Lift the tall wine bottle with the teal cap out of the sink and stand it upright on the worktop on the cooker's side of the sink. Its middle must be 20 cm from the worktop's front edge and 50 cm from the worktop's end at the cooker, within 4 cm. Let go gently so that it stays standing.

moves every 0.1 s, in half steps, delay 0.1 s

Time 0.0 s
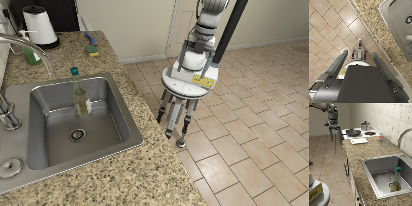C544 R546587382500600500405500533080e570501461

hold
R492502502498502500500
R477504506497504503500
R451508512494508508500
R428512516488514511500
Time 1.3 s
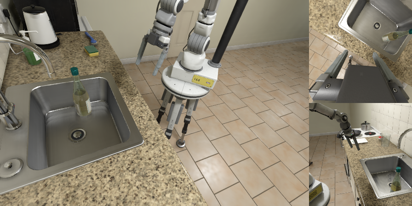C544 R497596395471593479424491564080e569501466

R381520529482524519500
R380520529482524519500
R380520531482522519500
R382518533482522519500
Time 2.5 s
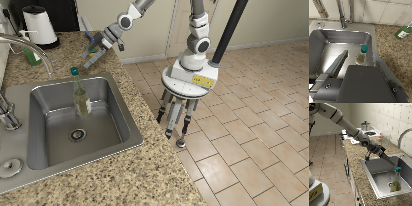C544 R430607414430566473463499593080e535510457

R479504507
R492500502499502502500
hold
hold
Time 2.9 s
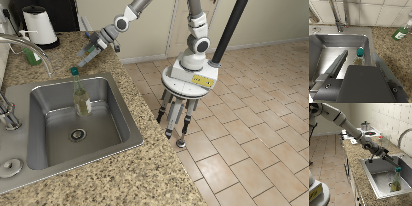C544 R427607415428564473465500594080e533511457

R500502500
R496510499
R489522498
R480542495
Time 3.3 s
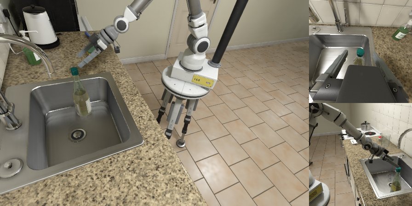C544 R426609415428564473465500594080e531512457

R473562490500500500492
R468576485
R466582486500500500488
R470570487
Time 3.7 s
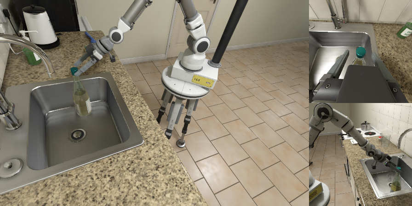C544 R420624412428564473465500594062e518521454

R475556490500500500497
R484536492
R489524497
R496510499
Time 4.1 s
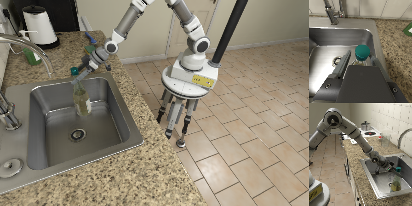C544 R415633411428564473465500594059e512527452

hold
hold
R500500500500500500460
R500500500500500500460
R500500500500500500460
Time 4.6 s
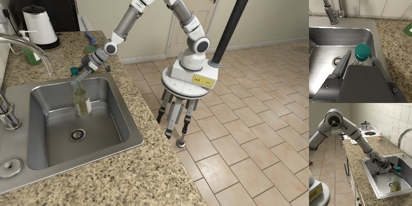C544 R415633411428564473465500594042e511528452

R500500500500500500460
R500500500500500500472
hold
hold
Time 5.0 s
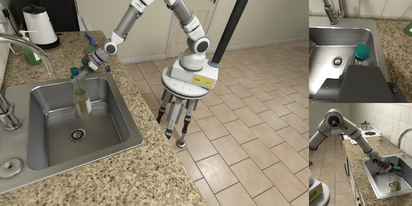C544 R415633411428564473465500594028e511528452

hold
R500496500
R500492500
R500484500
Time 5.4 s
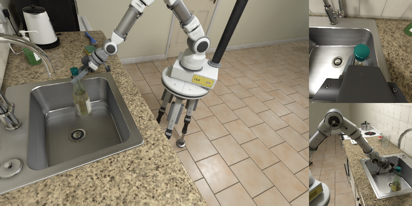C544 R415633411428564473465500594028e511527452

R498474500
R496454501
R496438501
R499414502
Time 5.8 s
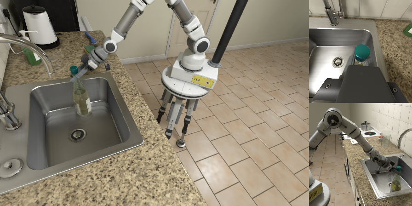C544 R415628411428565473465500594028e515524453

R500398502
R500388502
R502390501
R502388501
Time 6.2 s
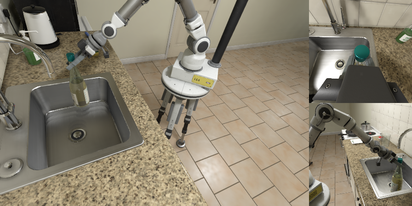C544 R415609411428564473465500594028e526516453

R506388499
R511398487
R519418475
R521442476
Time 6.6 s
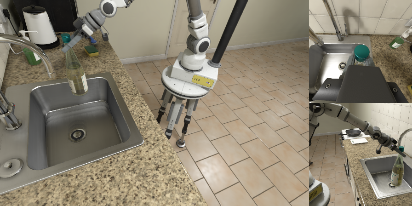C544 R416589409428564473465500594028e536511451

R517464486
R509482496
hold
hold
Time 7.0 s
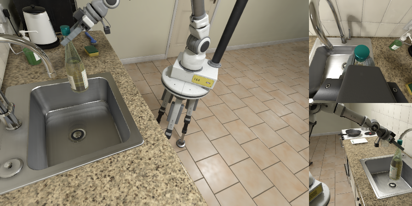C544 R419583406428564473465500594028e539510450

hold
R507488496
R515482486500498500500
R529474466500494500500
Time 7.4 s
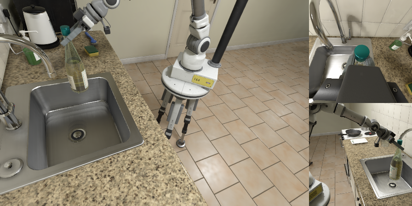C544 R419582406428564473465500594028e540509449

R543472448500492500500
R557476430500488500500
R566486418498486499500
R572494408500482498500
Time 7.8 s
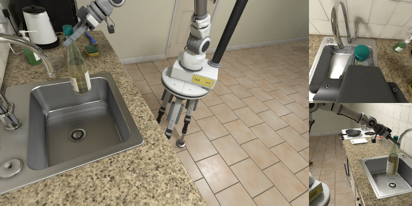C544 R428579394430564469459499591028e546508447

R576496407500480500500
R575496410500480500500
R571494413500478500500
R572490408500476500500
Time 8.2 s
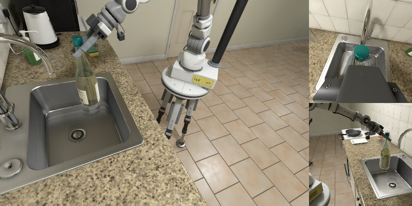C544 R443579374436565459447500585028e551507444

R573488410500476500500
R572490408500474498500
R569494411502474500500
R568494409500474500500
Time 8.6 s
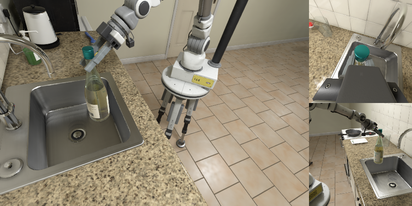C544 R458578355445565449432500574028e552508442

R572490406500474500500
R571488404500474498500
R570490407500476500500
R570492409500476500500
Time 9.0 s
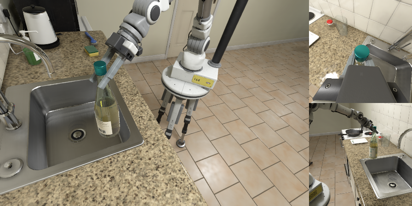C544 R473578333456566439419500558028e551510437

R572494408500478500500
R573496410500480498500
R573500410500480500500
R572506414500482500500
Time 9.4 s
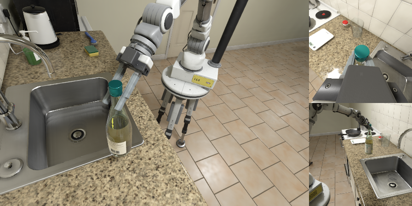C544 R486578316465566434412500547028e550514428

R568514417500486500500
R558524432500490500500
R543530448500494500500
R526532471
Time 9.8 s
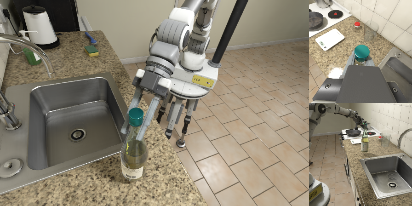C544 R499583299471566431408500539028e552520418

R515528486500498500500
R508518498
R502508501
R504504501
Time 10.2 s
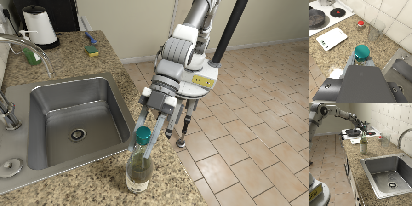C544 R502590296472566430407500538028e552522415

R504506501
hold
hold
hold
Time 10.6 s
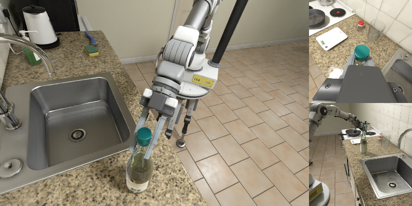C544 R502590296471566430407499538028e552522415

R500496502500500500500
hold
hold
hold
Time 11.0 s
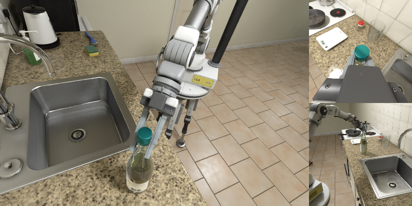C544 R503590296471566430407499538028e552522416

R500494502
hold
hold
hold
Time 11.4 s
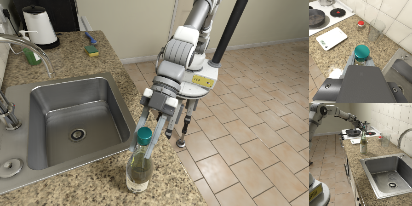C544 R502590296471565430407499538028e552522416

hold
hold
hold
hold
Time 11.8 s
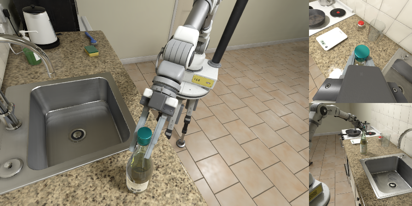C544 R502590296471566430407499538028e552522416

hold
R500500502500500500524
hold
hold
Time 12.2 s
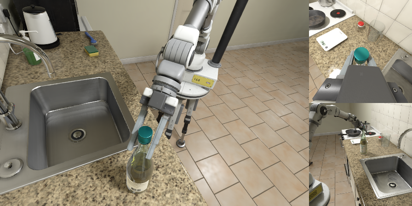C544 R502589296471565430407499538050e552522416

hold
R503502503502500500528
R505500511501500498500
R511490528
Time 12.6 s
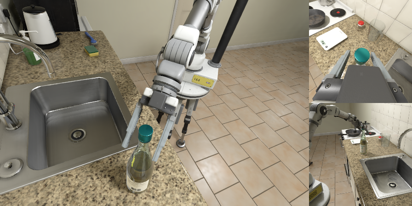C544 R503589297472566430407500538080e553521416

R521472552
R534454572
R539446583
R534450580
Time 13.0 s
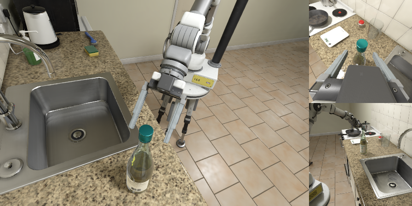C544 R509581310472566430407500538080e558512429

R527458570
R522468554
R515478537
R509488520502500500500
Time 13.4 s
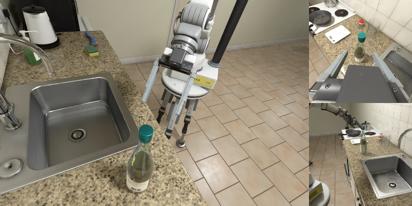C544 R514574323472566430407500538080e563506442

hold
hold
R500500500
hold
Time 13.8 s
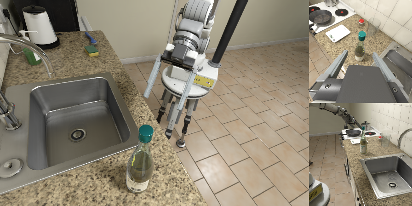C544 R514574323472566431407500538080e563506443

hold
hold
hold
hold
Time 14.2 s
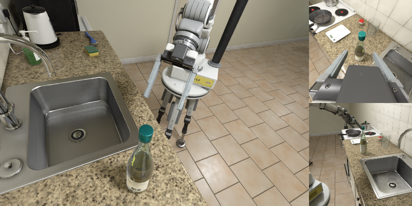C544 R514574323472566431407500538080e563505443

hold
